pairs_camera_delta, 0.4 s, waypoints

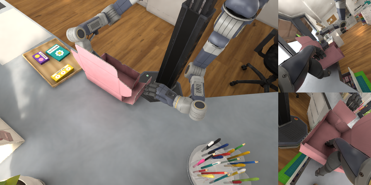R -228 -128 958, -18 43 88, 82 56 -11, 96, tips 15 -12 123, 21 106 124, 4 107 125, -13 107 121, -28 104 102. L 66 1 835, -59 9 80, 59 73 35, 50, tips 15 -14 124, 21 -79 125, 4 -80 125, -12 -80 122, -27 -82 109. Base. Camera 1554, 11 -51 -86

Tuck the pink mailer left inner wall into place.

R: position x=-3 y=+3 z=+10 rotation rx=+2.3 ry=-1.2 rz=+1.1 thumb thumb_x=+0 thumb_y=-1 thumb_z=+0 index index_x=+0 index_y=+0 index_z=+0 middle middle_x=-1 middle_y=-3 middle_z=+2 ring ring_x=+0 ring_y=+0 ring_z=+0 little little_x=+0 little_y=+0 little_z=+0 | L: position x=-24 y=-18 z=+1 rotation rx=-0.4 ry=+1.0 rz=-0.7 grip=-1 thumb thumb_x=+0 thumb_y=+0 thumb_z=+0 middle middle_x=+0 middle_y=+1 middle_z=+0 ring ring_x=+0 ring_y=+1 ring_z=+0 little little_x=+0 little_y=+0 little_z=+0 | base forward=+0 left=+0 turn_left=+0.0
